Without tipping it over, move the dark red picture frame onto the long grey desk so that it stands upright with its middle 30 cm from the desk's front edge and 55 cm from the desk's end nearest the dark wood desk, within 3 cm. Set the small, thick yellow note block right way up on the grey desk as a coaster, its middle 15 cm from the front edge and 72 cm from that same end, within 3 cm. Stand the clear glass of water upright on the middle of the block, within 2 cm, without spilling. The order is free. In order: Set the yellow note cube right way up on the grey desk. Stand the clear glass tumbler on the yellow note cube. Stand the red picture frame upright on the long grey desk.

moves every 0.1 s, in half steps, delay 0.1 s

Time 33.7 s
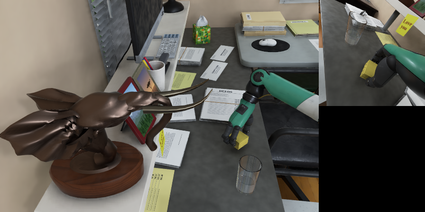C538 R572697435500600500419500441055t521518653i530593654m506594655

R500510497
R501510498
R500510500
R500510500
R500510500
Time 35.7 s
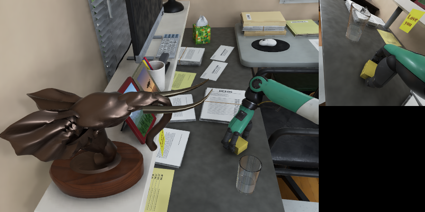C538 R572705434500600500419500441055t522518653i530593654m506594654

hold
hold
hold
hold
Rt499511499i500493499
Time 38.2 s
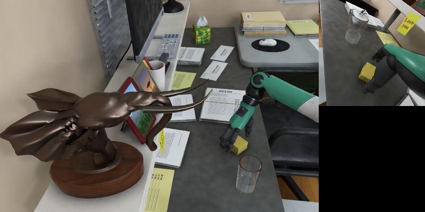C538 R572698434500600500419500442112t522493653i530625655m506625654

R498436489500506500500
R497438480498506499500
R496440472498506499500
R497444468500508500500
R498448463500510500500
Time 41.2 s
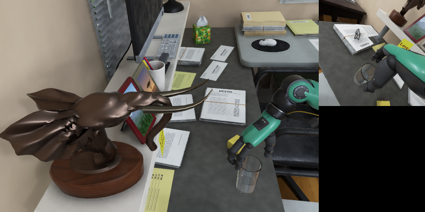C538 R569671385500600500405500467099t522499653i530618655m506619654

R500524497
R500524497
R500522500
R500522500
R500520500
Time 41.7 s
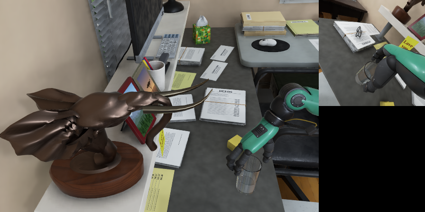C538 R569678384500600500405500467099t521498653i530617655m506618654

R501516498
R500508500
R500504500
R500502500
hold
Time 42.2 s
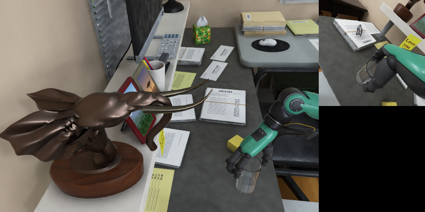C538 R569682384500600500405500467099t521498653i530617655m506618654

hold
Rt500504500i500496500m500495500
hold
Rt500504500i500496500m500495500
Rt500504500i500496500m500495500
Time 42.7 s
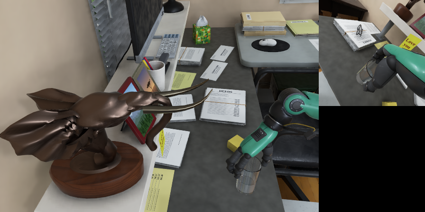C538 R569682384500600500405500467092t521501654i530614655m506614654

Ri500496500m500495500
Rt500503500i500496500m500495500
Rt500503500i500495500m500495500
Rt500504500i500495500m500495500
Ri500495500m500495500
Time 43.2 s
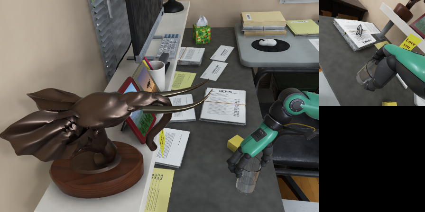C538 R569682384500600500405500467082t521505653i530608655m506607654

Rt500504500i500495500m500495500
Rt500504500i500495500m500495500
Ri500495500m499500500
Rt500504500i500495500m500501500
Rt500504500i500501500
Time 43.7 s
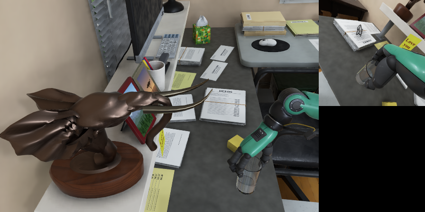C538 R569682384500600500405500467070t521511653i530601655m506601654

Rt500499500i500500499m501500500
Rt500502500i500497500m500498500
Rt501506500i500494500m500497500
hold
Rt500507500i500494500m500497500
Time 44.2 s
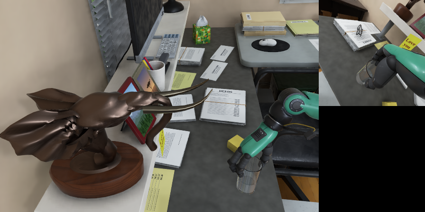C538 R569682384500600500405500467068t521512653i530600655m506601654

hold
hold
Rt500507499
hold
hold
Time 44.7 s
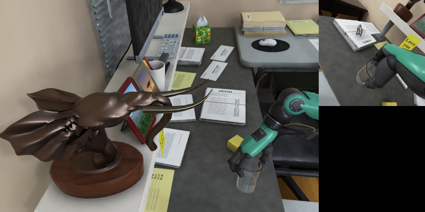C538 R569682384500600500405500467067t521513654i530599655m506600655

R500500500
Rt501512500i499492499m500496499
Rt501517499i499489499m500494499
Ri499488499
Rt501518498i500487498m500493499
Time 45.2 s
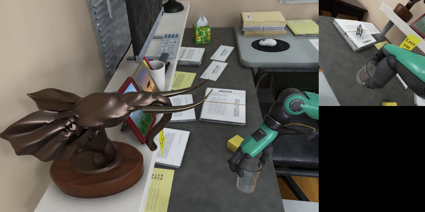C538 R569682384500600500405500467066t521513653i530599655m506600654

hold
hold
R500498500
R500496500
R500492500
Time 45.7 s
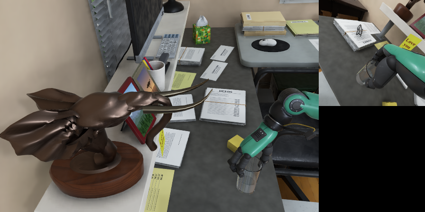C538 R569682384500600500405500467065t521514653i530598654m506599654

R500486500
R500478500
R499472502
R499468504
R501468506
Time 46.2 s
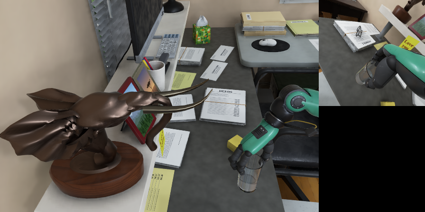C538 R569678384500600500405500467065t521513653i530598654m506599654

R501470508
R500474513
R501476516498502499500
R502478517
R501480518
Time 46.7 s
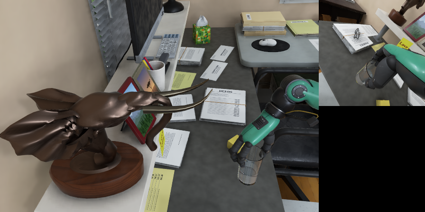C538 R569671387500600500405500468065t521513653i530598654m506599654

R501482518
R501486516500502500500
R500490513
R500494507
hold
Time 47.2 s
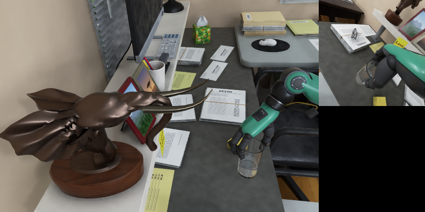C538 R570667392500600499405500469065t521513653i530598654m506599654

R499498502
hold
hold
hold
hold
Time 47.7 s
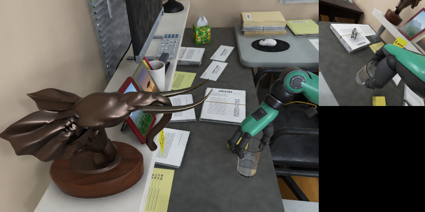C538 R569667392500600500405500469065t521513653i530598654m506599654

R502498501
R502496507
R502496511500502500500
R501496518
R503496525500502500500
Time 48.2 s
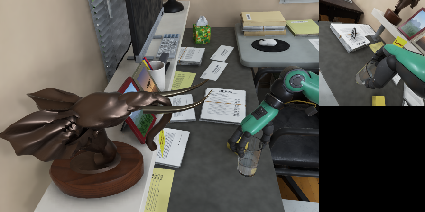C538 R570667393500600500405500470065t521513653i530598654m506599654

R503494532
R502494537503504500500
R501496538
R502498537500504500500
R504498538500504500500
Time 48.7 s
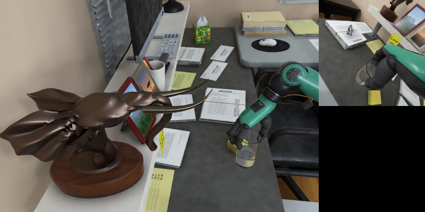C538 R570666402500600500404500472065t521513653i530598654m506599654

R504498538501504498500
R502496540501504498500
R502496540500504500500
R502496537500504500500
R500496536501504498500
